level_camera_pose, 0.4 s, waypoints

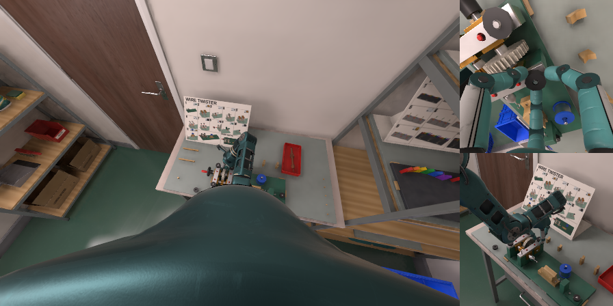R 12 795 365, 0 100 0, 94 0 34, 27, tips 0 -22 152, 19 11 152, -19 11 153. Base. Camera 919, 0 87 50, 100 0 0
R503699341500600500594500534027t500500500i500500500m500500500 B500500500

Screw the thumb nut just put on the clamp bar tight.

R503699341500600500594500534007t500520490i475486484m527485482
